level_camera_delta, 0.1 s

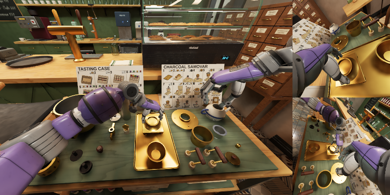R 237 216 261, 0 100 0, -85 0 53, 31, tips 15 24 124, 24 70 125, 6 70 125, -10 40 67. L 31 407 347, 0 100 -1, -96 0 -29, 79, tips 15 0 125, 24 -94 126, 7 -94 125, -10 -40 66. Base. Head -8 37. Camera 478, 0 60 80, 100 0 0

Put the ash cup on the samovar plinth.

R500500500500500500501t500499500i500500500m500500500r500500500 L500484500500500500499t500499500i500501500m500500500r500500500
